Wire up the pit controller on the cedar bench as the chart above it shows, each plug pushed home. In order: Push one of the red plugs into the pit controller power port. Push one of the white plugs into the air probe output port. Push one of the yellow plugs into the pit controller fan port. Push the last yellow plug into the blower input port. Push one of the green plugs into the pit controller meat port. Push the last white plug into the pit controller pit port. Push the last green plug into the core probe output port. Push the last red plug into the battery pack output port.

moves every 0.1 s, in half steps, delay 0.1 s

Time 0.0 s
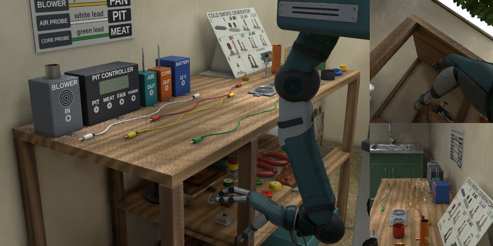C517 R523637502421554528453416529096t515488623i521606624m504606625e558547492

hold
Rm500498500
Ri498500500m500481499
Ri496500500m500456485
Ri495500500m501445462
Rm502458456
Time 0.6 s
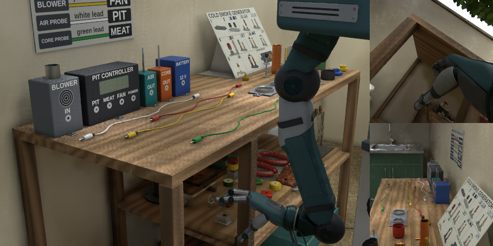C517 R523637502421554528453416529086t515488623i518605624m504573618e558547492

Ri498500500m502482468
hold
Rm500499494
Rt500501500i499499500m500500496
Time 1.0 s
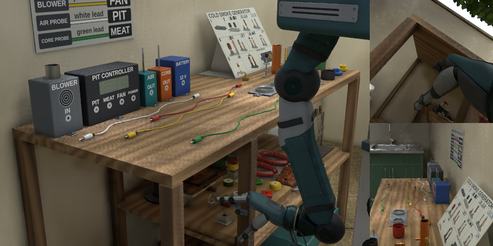C517 R523637502421554528453416529071t515488623i516605624m506544578e558547492

R500504500499500496500t500511501i499489501
R500508500497500490500t500514501m500500498
R498518501492500482500t500514499i500486496
R498528501489500472500t500511493i500487489
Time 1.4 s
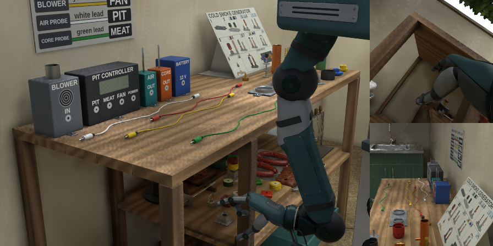C517 R523638502423558527450419530055t515499624i515595625m506544575e557546492

R504536499485500461500t500513485i501486483
R511536494479500448500t500511485i501489487
R520530489476498438500t501511489i502490493
R531516486475498435500t501511495i501490499
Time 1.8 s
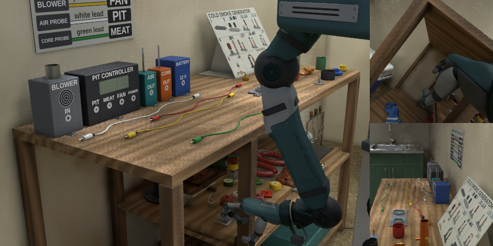C517 R526646501445581518428442539030t516515610i516577608m506544574e547540496

R541498483475500435500t501508498i501495500
R549478482473500435500t500503499i500496500
R555454480473500435500
R558430477475498435500
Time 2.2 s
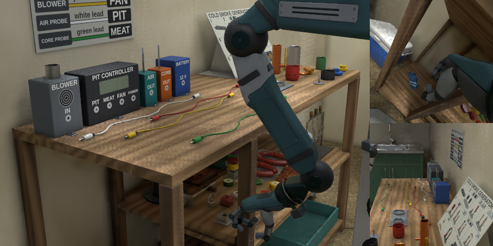C517 R536645496486599501411487545018t516523607i517569608m506544574e531524503

R557406480476498436500t501503500i500499500
R555386482474500439500
R548368487476502445500t500499500i500499500
R537358492478500452500t500502499i501495498m500500499
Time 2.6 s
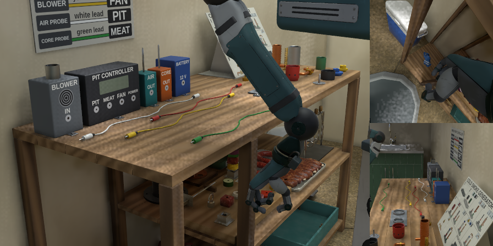C517 R549625492529594484416533543015t517525607i517568608m506544574e517496510

R521352500483500461500t500500499i500499500m500500501
R502352508486502471500t500504499i500497499m500500499
R481356519491502480500t500501501i499502501m500500501
R461364529494502489500t500500501i500502500
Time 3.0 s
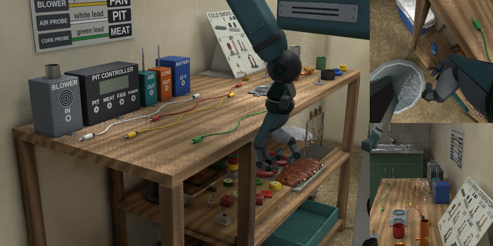C517 R553594491550583474427556538012t517527606i517565607m506543574e515460514

R437380547501504502500
R417396569506508513500
R399424591513512521500
R390456611517516526500
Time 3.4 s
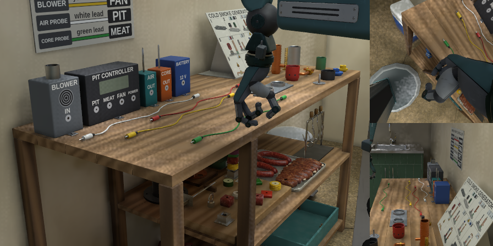C517 R542573500548584473427555541014t517526607i517568607m506543575e527427513

R393476625517518528500
R399482631519518527500
R408478634519516527500
R417472636521516527500
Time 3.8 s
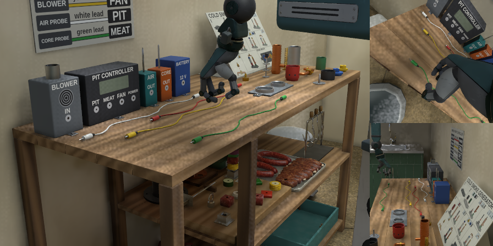C517 R518566527526594480425533557014t517526607i517568607m506543575e536419518

R426464635521516525500
R436460634520514523500
R449460623519512521500
R461462609519512519500
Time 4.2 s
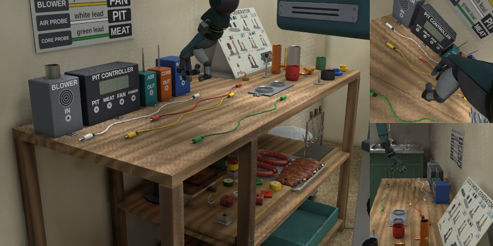C517 R502559555509599491428512568014t517526607i517568607m506543575e540419523

R472466589515510514500
R480470569512506511500
R489476550509504508500
R493482536506504506500
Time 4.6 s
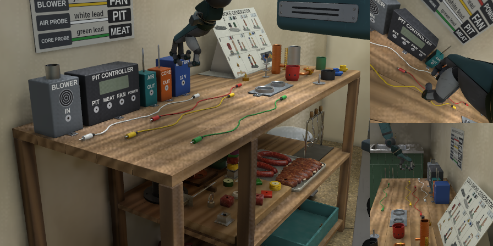C517 R496552572499600500431499573014t517526607i517568607m506543575e544419527

R497490522
R499496509503500501500
hold
hold
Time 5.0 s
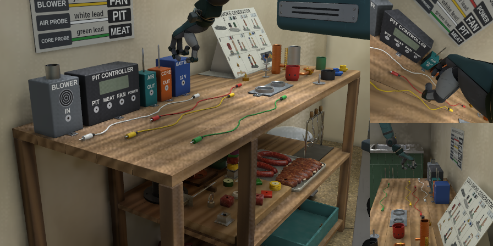C517 R495550576497600503432496573014t517526607i517568607m506543575e545419528

hold
B502500502
B510500512
B523501528
B532501540
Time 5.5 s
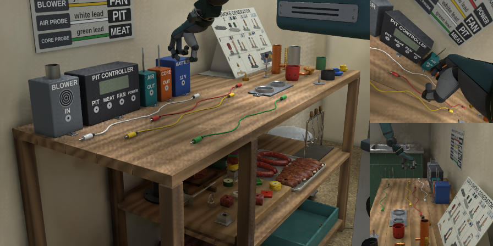C517 R494550575497600503432496573014t517526607i517568607m506543575e543419528

B530501536
B518500521
hold
hold
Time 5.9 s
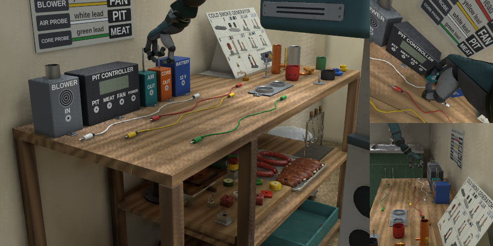C517 R477551575498600502425497566014t517526607i517568607m506543575e532419532

R502498499
hold
hold
hold
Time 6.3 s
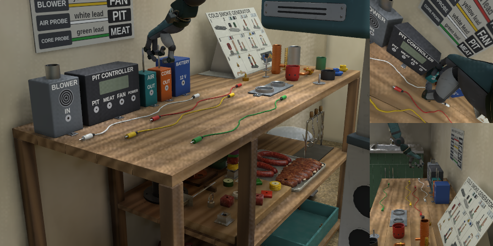C517 R478550575497600503425496566014t517526607i517568607m506543575e532419532

R502508499
R500522500
R500544500
R499558498
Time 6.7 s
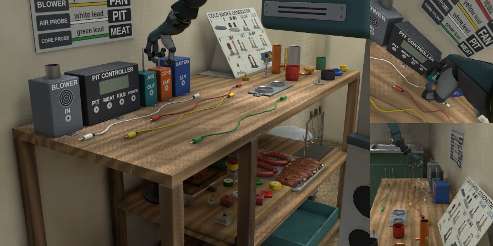C517 R478552575497600503425496566014t517526607i517568607m506543575e531420533

R501570497
R501574497
R501566497
R501554497
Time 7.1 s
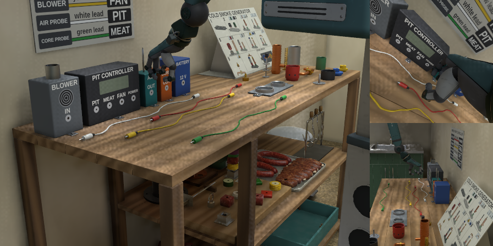C517 R478566574497600502425497566014t517526607i517568607m506543575e526431537

R501536497
R500522500
hold
R500504500
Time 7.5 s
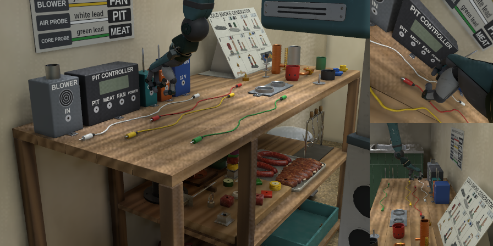C517 R478574574497600502425496566014t517526607i517568607m506543575e524438539

hold
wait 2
R496510495
R492524488499500503500
R488544476497500503500
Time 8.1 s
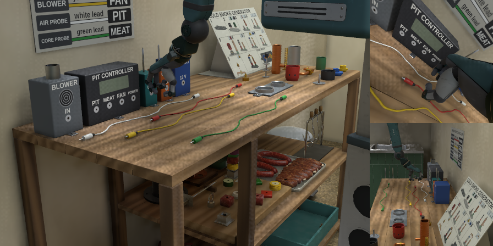C517 R478575574497600502425496566014t517526607i517568607m506543575e523439539

R486558469497500503500
R487560473497498503500
R492552482
R497538490
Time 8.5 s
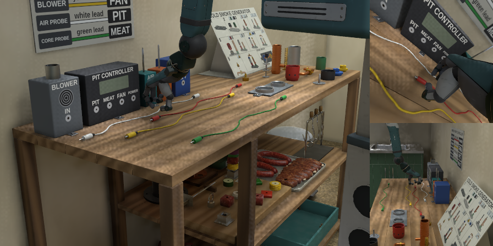C517 R475586569495600500425496566014t517526607i517568607m506543575e519449539

R499526496
R498512501
hold
R500500500
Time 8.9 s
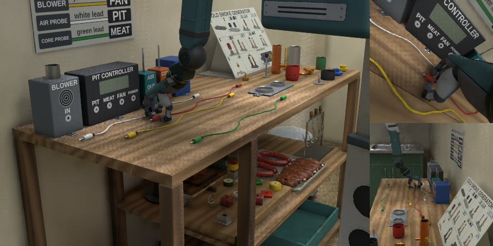C517 R475592567495600500424496565014t517526607i517568607m506543575e517455539

hold
Rt500505500i500495500
hold
R501500502t501504500
Rt501502500i501496500
hold
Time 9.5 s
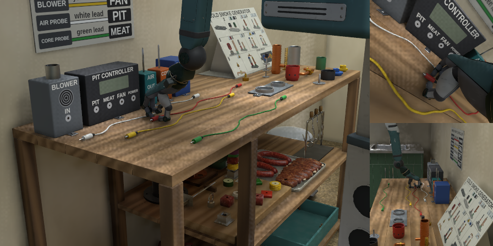C517 R475592568495600500424496565008t517530607i518564608m506543574e517455539

Rt500502500i500497500
Ri499500500
Rt500503498i500496498m500500499
Rt500501500i500499500m500501500
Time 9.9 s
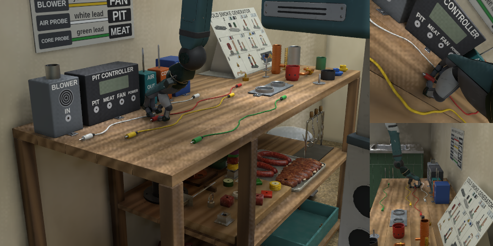C517 R475592568495600500424496565004t518533607i518561608m506543574e518455539

Rt501502498i501496498m500500499
Rt501506497i501494497m500500497
R500500500
R500500500498502501500t500505499i501495499m500500497
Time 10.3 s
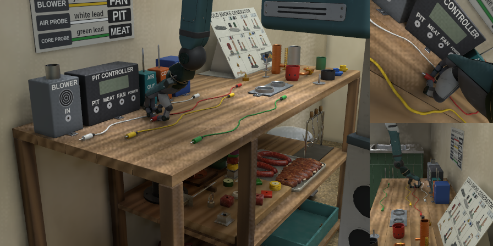C517 R475592568495600500424496565001t518535605i519558607m506543573e518455539

R500502500494512506500t500503499i501496499m500500497
R501502502487522512500t499501500i500497500m500500497
R501502502485530518500i500498500m500500497
R501502502481534521500t500501500i500499500m500500497
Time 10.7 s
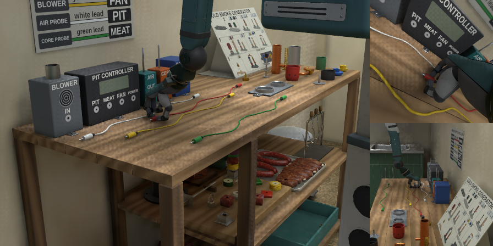C517 R475592568492600497428496570001t518535605i519558607m506544569e518455539

R502504499481538525500t501500500i500500499m500501499
R504504499482538529500t500499500i500500499m500500501
R502504499483536531500m500500503
R502504499485534532500t500499501m500500503
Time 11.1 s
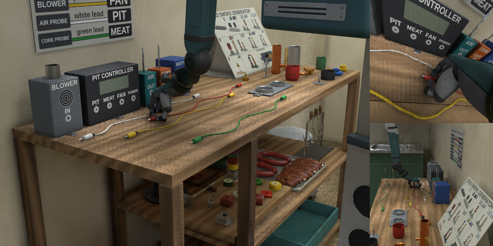C517 R474592567471595488451496587002t518534605i518559607m506544567e518457540

R502504499487530531500m500500503
R502504499491524530500
R502504499494520527500
R502506499495516523500i500499500
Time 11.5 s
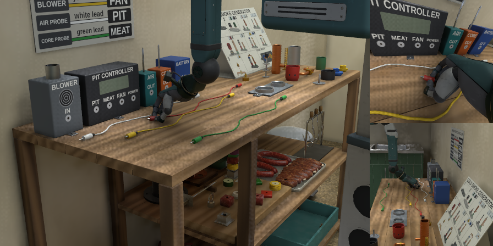C517 R473592567448585488472496596002t518534606i518559607m506544570e518462541

Rm500500501
R501504502
hold
R500504500500500500500m500500502
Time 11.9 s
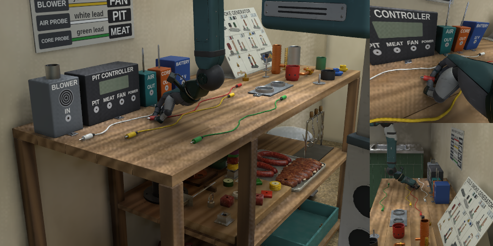C517 R473592567439579490479496598002t518534606i518559608m506543571e518465541

R500504500
Rt499501500i500498499
Rt500506498i501493497m500501500
Rt501513494i503487493m500500498
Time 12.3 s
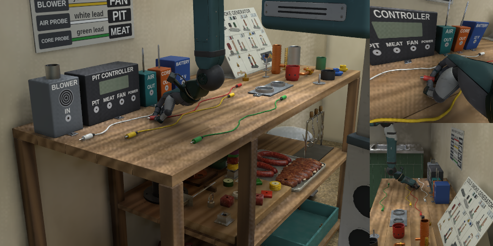C517 R473592567439579490479496598002t518534606i518559608m506543572e518465541

Rt502517491i504484490m500500497
Rm500500497
Rt501518490i500484490m500500497
Rm500500497
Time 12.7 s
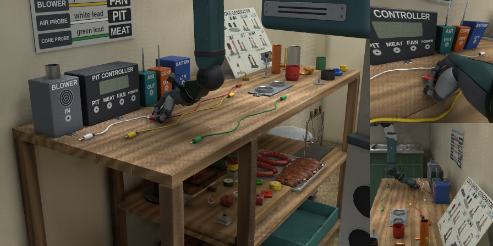C517 R473592567439579490479497598000t518535606i519557607m506543569e518465541

Rm500500497
hold
R501502502t501517490m500501497
R501492502
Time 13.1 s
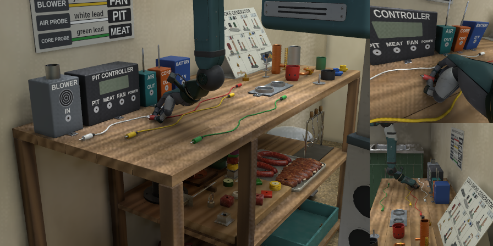C517 R473592567439579490479497598000t519535606i519557607m506544565e518465541

R501480502500500500500
R499462504496504501500
R502450506488508502500
R501456510475518502500
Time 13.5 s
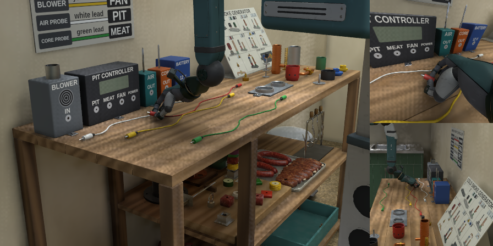C517 R473588568439578490480497598000t518536606i520557607m507545563e518461541

R503470516463528501500
R504482518456536501500
R505486517456538499500
R505488517458540499500
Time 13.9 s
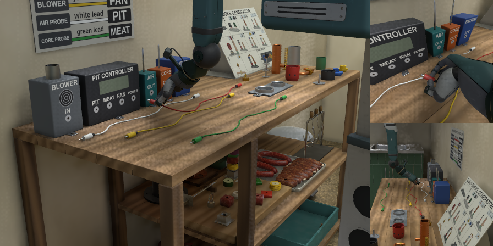C517 R473581570435574484498520598000t517536606i520557607m507545563e520451541

R504488518460542498500
R502490518461542498500
R497492522463542495500
R484500528467538496500
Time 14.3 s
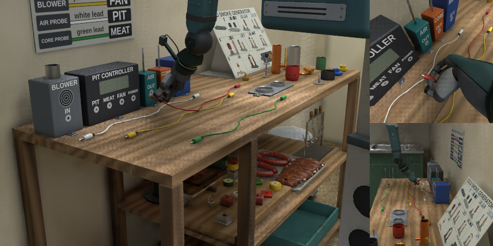C517 R474578573430569482526548584000t517536606i520557607m507545563e522445541

R469510535475530495500
R462518533482520495500
R465518530489512497500
R476514522496506499500
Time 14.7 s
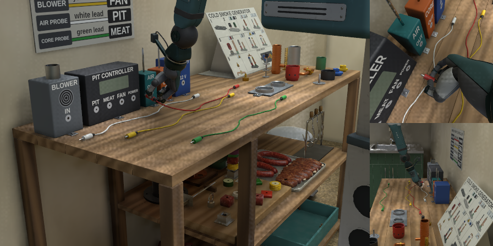C517 R468580579428568485544561565000t517536606i520557607m507545563e522447542

R485508513497504499500
R494504506
hold
Rt503517490
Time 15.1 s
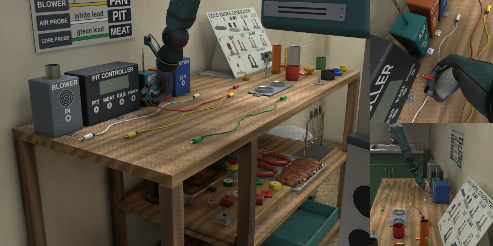C517 R464582582428568485547563562000t517536606i520557607m507545563e521451542

hold
hold
R499498503497498497500
R496496506496498493500
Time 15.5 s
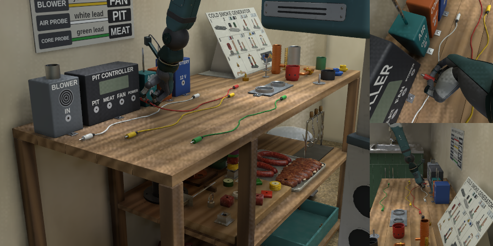C517 R464582583428568485547563562000t518536606i520557607m507545563e521451542

R492496507492496488500
R490498507488494483500
R490498507486494483500
R490496509489496485500
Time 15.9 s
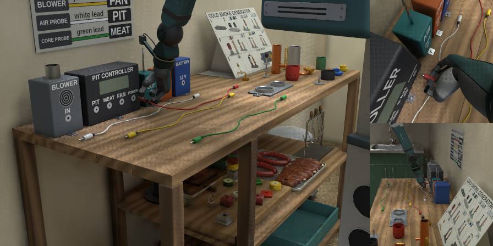C517 R463582583435573479550562560000t518536606i520557607m507545563e521452542

R494498506490496488500
R495498504493496492500
R497498503496498495500
R498500501497500497500
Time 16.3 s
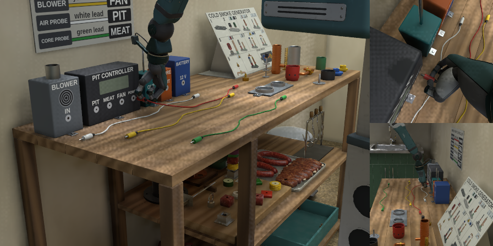C517 R462581585442577472554562557000t518536606i520557607m507545563e520455543

hold
R500500500
hold
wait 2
R496502501500498500500t504517490
